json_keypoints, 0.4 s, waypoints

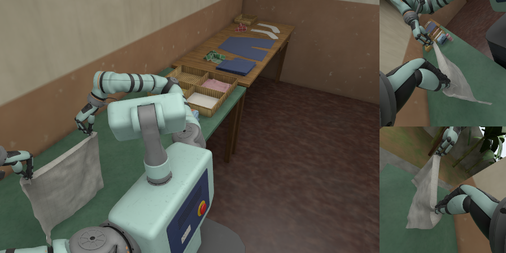R 425 -117 386, 0 0 -100, 53 85 0, 0, tips 13 35 106, 18 41 105, 3 40 106. L 428 130 388, 0 0 -100, -8 100 0, 0, tips 11 -35 105, 18 -39 105, 2 -40 106. Base. Camera -264 417 1016, 36 -71 -60, -88 -47 2
{"right": {"points": [424.4, -117.2, 506.5, 419.4, -125.9, 386.5, 430.0, -109.0, 386.5], "thumb": [12.5, 35.0, 105.7], "index": [18.4, 40.5, 105.0], "middle": [3.1, 39.7, 106.3]}, "left": {"points": [428.2, 129.9, 508.2, 427.3, 139.9, 388.2, 428.9, 119.9, 388.2], "thumb": [11.4, -34.7, 104.7], "index": [18.0, -39.3, 104.6], "middle": [2.5, -40.0, 105.7]}, "base": [0.0, 0.0, 0.000]}

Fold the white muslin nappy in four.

{"right": {"points": [424.5, -113.2, 506.8, 419.5, -122.3, 386.8, 430.1, -105.4, 386.8], "thumb": [17.0, 69.4, 88.2], "index": [14.5, 19.6, 93.3], "middle": [4.5, 28.2, 99.1]}, "left": {"points": [428.2, 134.5, 507.6, 427.4, 144.1, 387.6, 429.0, 124.2, 387.7], "thumb": [16.6, -65.1, 88.7], "index": [14.9, -20.4, 94.3], "middle": [4.7, -29.9, 99.5]}, "base": [-1.0, -27.4, 0.000]}
